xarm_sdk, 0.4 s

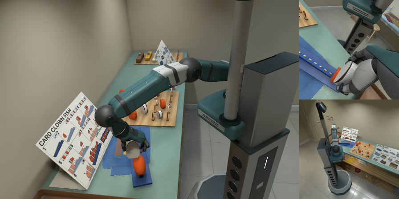R 52 584 1011, 27 14 -95, -31 -93 -22, 51, tips 15 13 125, 23 79 126, 6 79 126. Base. Camera -583 778 1637, 78 -36 -52, -47 -88 -9
arm.set_servo_cartesian([52.1, 584.0, 1010.9, -167.1, -11.8, -20.9])
arm.set_gripper_position(452)
arm.move_thumb(14.8, 12.8, 124.6)
arm.move_index(23.4, 78.6, 125.6)
arm.move_middle(5.9, 79.1, 125.9)
base.move(0.0, 0.0, 0.0)

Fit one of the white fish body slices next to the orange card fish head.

arm.set_servo_cartesian([72.6, 569.6, 1010.0, -168.4, -11.1, -20.6])
arm.set_gripper_position(324)
arm.move_thumb(14.9, 27.0, 123.3)
arm.move_index(23.1, 73.0, 125.1)
arm.move_middle(5.7, 69.6, 123.7)
